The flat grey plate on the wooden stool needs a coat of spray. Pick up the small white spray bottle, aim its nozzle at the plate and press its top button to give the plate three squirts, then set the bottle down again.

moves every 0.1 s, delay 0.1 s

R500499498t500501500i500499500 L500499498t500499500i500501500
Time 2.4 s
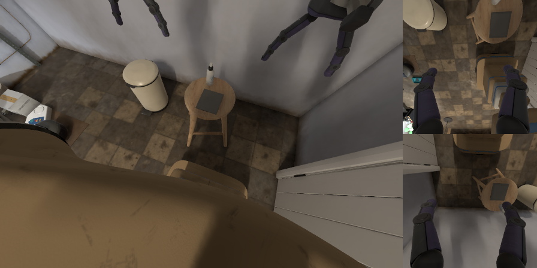C567 R557558319500600500407500536126t500426646i500574647e570490265 L458559356500600500593500464126t500575646i500426647e425487313

R500500498500498500500t500512500i500488500 L502502499499498499500t500488500i500512500
R498502499500496501500 L504506502498495497500i500512500
R496505499499493501500t500510499i500490499e497502501 L508511504497491495500t500490500i500511500e504508507
R494508500499490502500t500507499i500490499e495501501 L510516506496487493500t500493500i500511500e502510508
R493509500499488502500t500506500i500489500e496501501 L511518506495484492500t500494500i500510500e500515511
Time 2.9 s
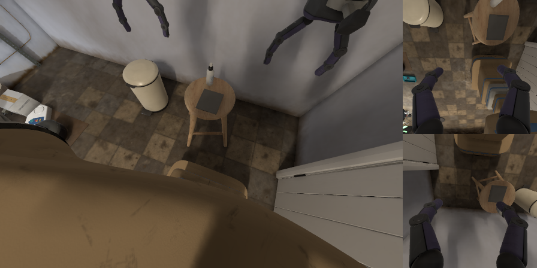C567 R555561319499600499404499527102t500440646i500558647e569490265 L461563358507600496597492476102t500560647i500441647e425490315

R493509500499488502500t500505500i500488500e497503502 L511519507495484491500t500495500i500504500
R493509500499488503500t500506500i500488500 L511518506495484491500t500494500i500503500
R492510501499488504500t500507500i500488500 L510517506495484491500t500495501i500514500
R492510501500488505500t500508500i500488500 L510516506495484492500t500499500i500502500
R491510501501488505500t500508500i500488500 L510516505495484491500i500503500
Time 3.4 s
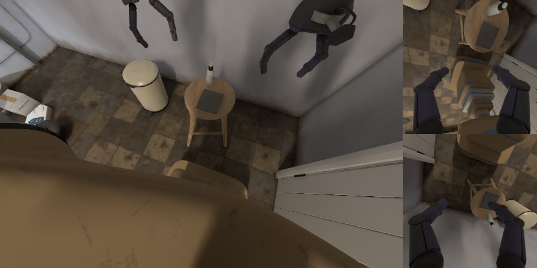C567 R551566320494600496400494505073t500451646i500540647e569492266 L467573362524597490597477506082t500552647i500454647e421500321

R491511501501489506500t500508500i500488500 L510515505494484491500t500500499i500494499
R491511502501489507500t500508500i500488500 L509515505494484491500
R492511502501490507500t500509500i500488500 L509514504495484491500
R491511502502491508500t500512500i500488500 L508514504495484491500i500499500
R490512502503492509500t500512500i500488500 L507514504495484492500
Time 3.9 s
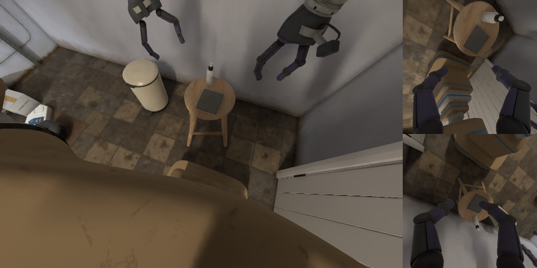C567 R545572322483598495403482486041t500465646i500523647e573496269 L472582365542590489586465537087t500552646i500448646e414511324

R491512502503492510500t500512500i500489500 L508514504495484492500
R491512502504493510500t500512500i500494500 L509513503495484491500
R490512503505494510500t500512500i500496500 L508513504495484491500
R491512503505496511500t500511500 L508513504495484491500
R492511503505497512500t500507497i500486494 L508513504495484491500
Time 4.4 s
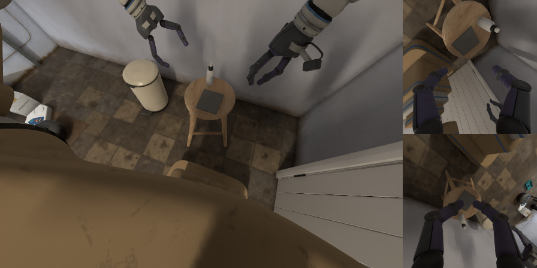C567 R540579324466594499410467473011t500484646i500512647e583503270 L477590368557582495566459563087t500552646i500449646e407522324

R492511503506498512500t500504500i500499500 L508513503495484491500
R492511504506499511500t500507497i500489495 L508513503495484491500
R493511504506501511500t500514494i500483491 L508513503495484491500
R494511504507502511500t500499501i500505502 L508513503495484491500
R495511504507503511500 L508512503495484491500
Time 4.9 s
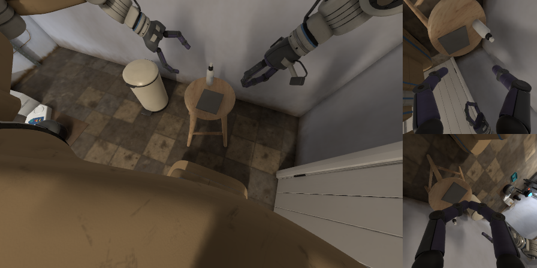C567 R535586327448585509418453467000t500491644i500504644e595513269 L481597371569573505538458582087t500552646i500449646e400534322

R495511504507503511500 L508513503495484491500
R495510504507504510500 L508513503495484491500
R495510504507505510500 L508513504495484491500
R496510504507506510500 L509513504495484491500
R497511504507507509500i500501500 L509514504495484491500
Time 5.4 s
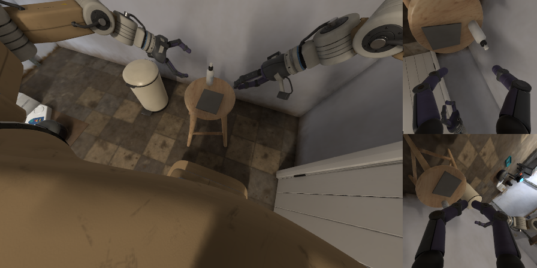C567 R532592331435573523425443467005t500489646i500511646e605526266 L486605374576562520506464593087t500552646i500449646e396544319

R497510504507507509500 L509514503494484491500
R496510504506507508500 L509514503495484492500
R497510504506508508500 L510515504495484492500
R497510504507509508500 L511516504495484491500
R498510503506509507500 L511515504495484491500
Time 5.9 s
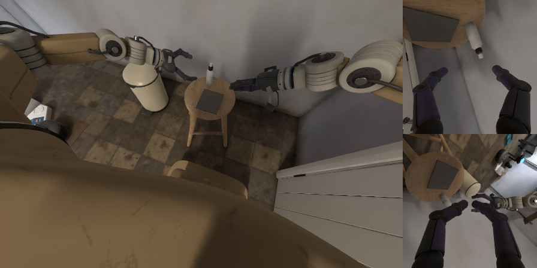C567 R530597334430559540429436470006t500488646i500511646e611538262 L491613377577554535474475593087t500552646i500449646e397554317

R498511503506509507500 L511517504495484492500e512520499
R498509504506510507500 L512517505495484492500e515520500
R498510504505510506500 L512518505495484491500
R498509504505509506500 L511518505495484492500
R498509504505509506500 L511517505496485493500
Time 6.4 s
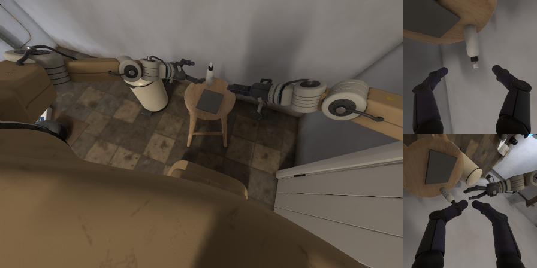C567 R528603337432547556432431476006t500488646i500511646e612551258 L496623380572547552446491584087t500552646i500449646e403565316

R499507503504508505500 L511514505497487494500
R499505501503507503500 L509512504497490495500
R499503500502505502500 L506507502498494496500
R499501500 L503503500499497498500
R499500500501500501500
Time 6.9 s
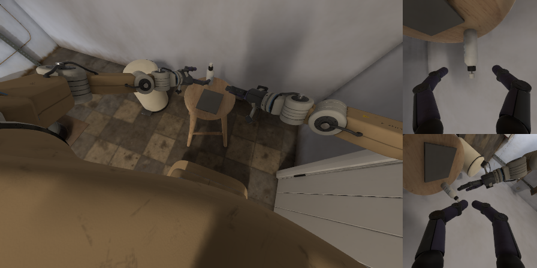C567 R528606339436541565433428480006t500488646i500511646e611558257 L500629383567544560433500575087t500552646i500449646e409572315

hold
hold
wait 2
R500498498
R500497498 L500497498
L500496498
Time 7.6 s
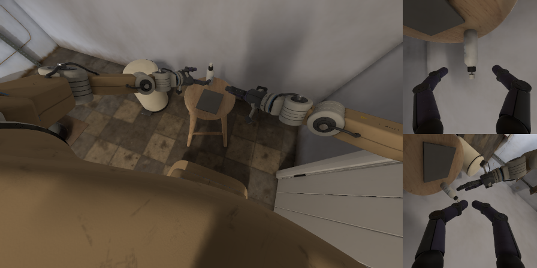C567 R528606339436540565434428479006t500488646i500511646e612558256 L500629383567544560433500574087t500552646i500449646e409572314

L500497499
hold
hold
Rt500504500i500495500 L505503505500499501500t500492500i500507500
L510508511500498501500t500488500i500512500
Rt500504500i500495500 L516513516499498501500t500489500i500512500
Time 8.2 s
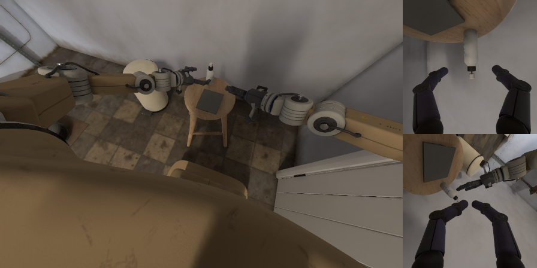C567 R528606339436540565434428479002t500490646i500509647e612558256 L501630384566545560433500574079t500548646i500452646e413573315

Ri500498500 L518515518499498501500t500494500i500505500
Rt500508496i500488494 L518514517t500505500i500504500
Rt500519490i500472483 L515512515t500491498i500522496
Rt500528482i500460470 L511509511t500494499i500508499
Rt500529480i500459466 L508506507t500483498i500517497
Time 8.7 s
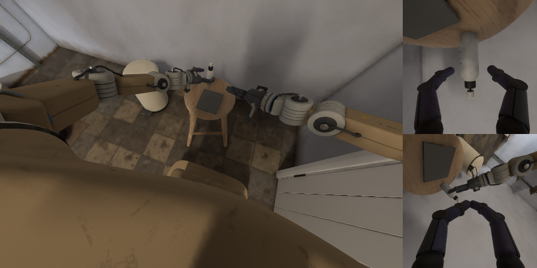C567 R528606339436540565434428479000t500495645i500505646e611558256 L510638393565546561431500573050t500537645i500471645e430576316

L505502504t500503501i500489502
Ri500459467 L502500502i500488502
L501499500500499500500t500509501i500486502
L500498499i500494500
Lt500501500i500499500
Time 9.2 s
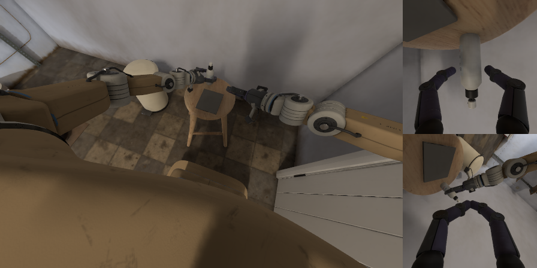C567 R528606339436540565434428479000t500496644i500505645e611558256 L512640395564546561431500572060t500539646i500462647e435577316

hold
Lt500494500i500506500
Lt500488500i500512500
Lt500488500i500512500
Lt500488500i500512500
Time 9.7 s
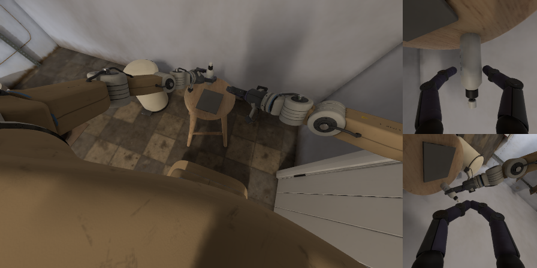C567 R528606339436540565434428479000t500496644i500505645e611558256 L512639395564546562431500572042t500529646i500471647e434577316

Lt500496499i500506499
Lt500486495i500522492
Lt500474489i500539482
Lt500467484i500546473
Li500545474
Lt500467484i500547473
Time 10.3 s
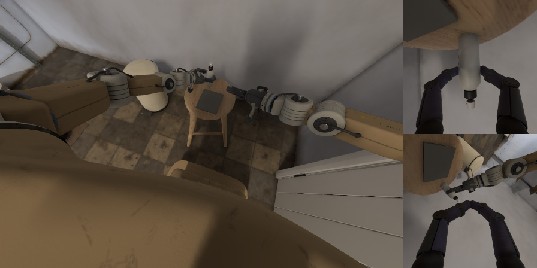C567 R528606339436540565434428479000t500496644i500505645e611558256 L512640395564546561431500572033t500524645i500475646e434577316

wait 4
L499497498
hold
hold
hold
R496500501 L500486499
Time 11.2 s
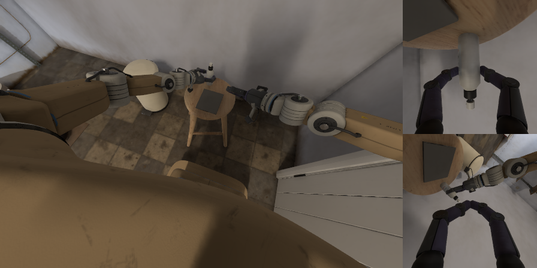C567 R528606339436540565434428479000t500496644i500505645e611558256 L512639395564546562431500572033t500524645i500475646e434577316

R492501503 L497475496500499501500
R486502506 L486473485501495506500
R483504509501500500500 L474478472503492511500e458488502
R480504510501500501500 L470485466504491515500
R481504510 L472490468504491516500
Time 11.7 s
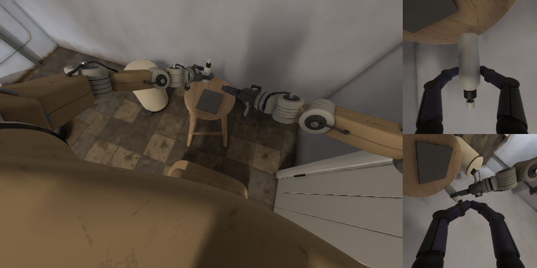C567 R522608342435540565434428479000t500496644i500505645e605561261 L504630387553551568425490566033t500524645i500475646e417571317

R481504509e480504512 L476495472504492517500
R481504510e479504512 L478497474505493518500
R481504510501500500500e478505511 L480499477505493518500
R481505509501500501500e477506509 L481500478506493519500
R481504509e477506508 L483500479506494519500
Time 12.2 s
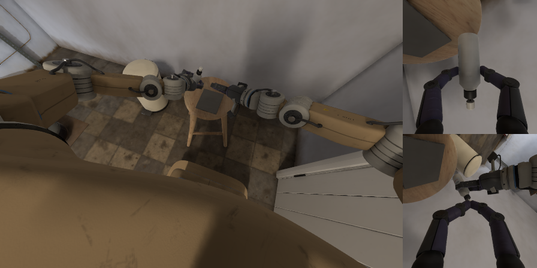C567 R511611348435539565435427478000t500496644i500505645e594563266 L491628374527557578425462554033t500524645i500475646e414570317

R482504509 L484501480506495518500
R482505509500500500500 L484503480506495518500
R482506509 L484503481507495519500
R484507509 L486503483507496518500
R485507508 L487502485506496517500
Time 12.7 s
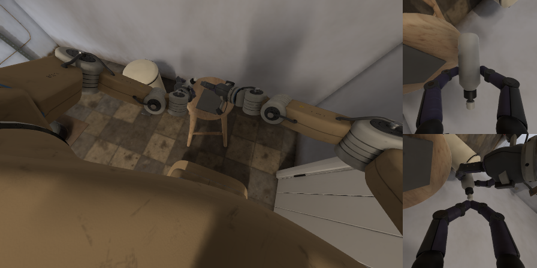C567 R502614354434538565436427477000t500496644i500505645e582566269 L482630365502552585438434542033t500524645i500475646e424565322

R489505505 L490502488505497513500
R492503503 L493502490504498510500
R495502502 L496500494502498506500
L498499496501499503500
hold
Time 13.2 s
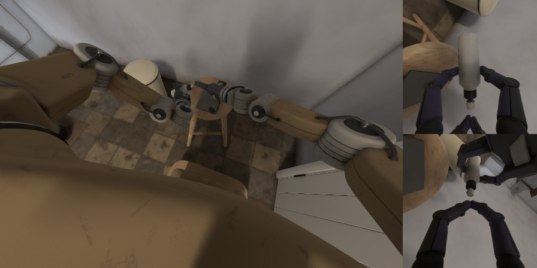C567 R497617356434538565435427478000t500496644i500505645e576568270 L477631360490546588449421535033t500524645i500475646e429566322

R500498499
L500498499500499501500
hold
hold
hold
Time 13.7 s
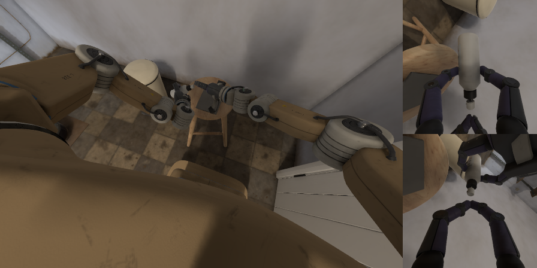C567 R497617357435538565435427478000t500496644i500505645e576568270 L477631360489545588450421534033t500524645i500475646e429567322

hold
L501499500
hold
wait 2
R496501499
R492504499
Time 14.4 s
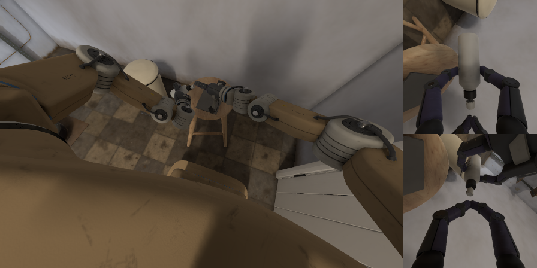C567 R496618357434538565435427478000t500496644i500505645e575568270 L477631360489545589450421534033t500524645i500475646e430567322

R490506499
R492505500
R492504500
R490505499
R492504499
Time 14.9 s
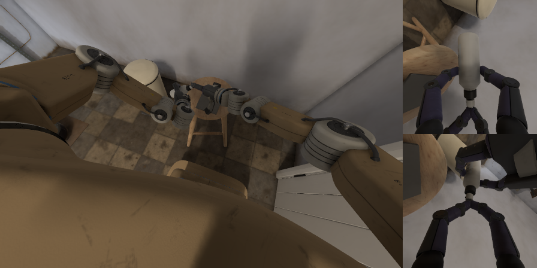C567 R492621357435538565435427478000t500495644i500505645e569570270 L476632361488545588450420534033t500524645i500475646e429567322

R494503499 L503496498500501499500
R496502498500499500500
hold
hold
R496501497
R497501497
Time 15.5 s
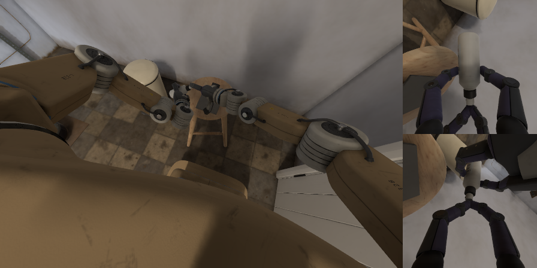C567 R492621358434537566436427477000t500495644i500505645e567570270 L476632361488545588450420534033t500524645i500474646e429567322

R501498496
R505495496
R507494497
R506495497
R500498498
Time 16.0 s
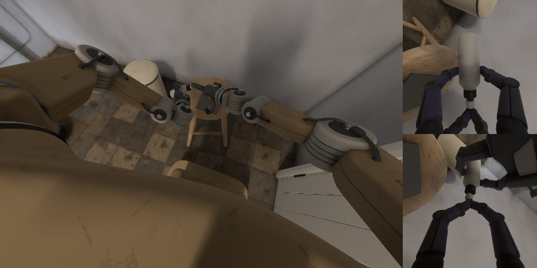C567 R494620357434538565435427477000t500496644i500505645e572569270 L477631360489545588450421534033t500524645i500474646e429567322

R495502500 L501498499
R492504500
R491504499
hold
hold
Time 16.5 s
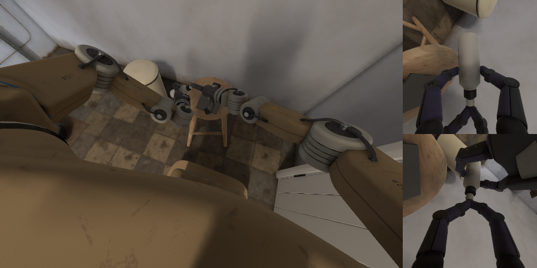C567 R492621358434538565435427477000t500495644i500505645e568570270 L476632361489545588450421534033t500524645i500474646e429567322

R500498497
R504495497
R506494497
R505494497
R499498498
